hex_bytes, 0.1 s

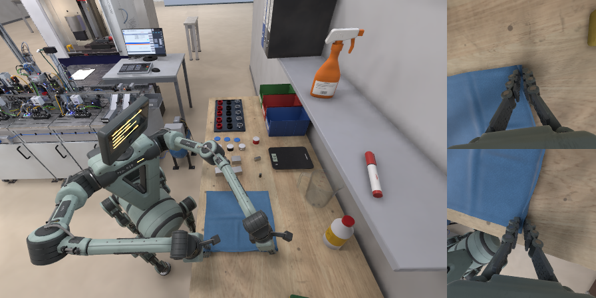R -92 801 287, 21 94 27, 3 27 -96, 11. L 155 799 290, 33 94 3, 0 3 -100, 7. Camera 826, -2 69 73, 100 4 0

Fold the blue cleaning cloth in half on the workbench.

800800800800800800C59800800800800800800C62
